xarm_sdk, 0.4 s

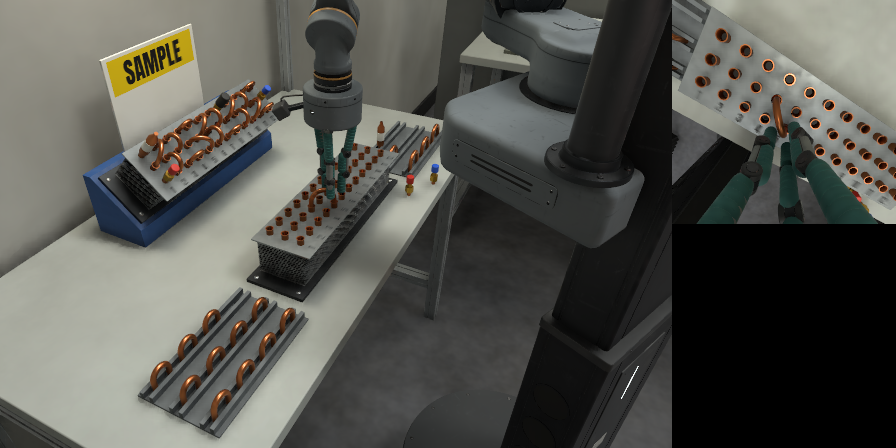R 384 179 135, -1 1 -100, 99 17 0, 18. Base. Camera -292 692 678, 64 -49 -60, -61 -79 0
arm.set_servo_cartesian([383.9, 178.9, 134.6, -179.8, -0.7, 99.9])
arm.set_gripper_position(122)
base.move(0.0, 0.0, 0.0)

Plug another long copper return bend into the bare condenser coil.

arm.set_servo_cartesian([383.8, 178.9, 144.4, -179.9, -0.7, 100.0])
arm.set_gripper_position(123)
base.move(-0.2, -0.1, 0.0)
